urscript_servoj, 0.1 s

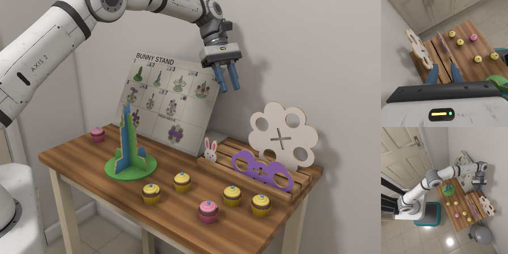R joints -22 50 56 -33 88 -63, 711 132 253, 2 -58 -81, -100 -1 -2, 30. Torso joints 505. Base. Camera 210 -640 553, 40 81 -42, 90 -44 0
servoj([-0.3847, 0.8745, 0.9832, -0.5793, 1.5289, -1.0964])
rq_move(185)
set_torso([0.505])
set_base([0.000, 0.000, 0.0000])

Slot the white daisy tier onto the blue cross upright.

servoj([-0.3570, 0.9316, 0.8886, -0.6548, 1.4729, -1.2845])
set_base([0.000, 0.000, 0.0005])
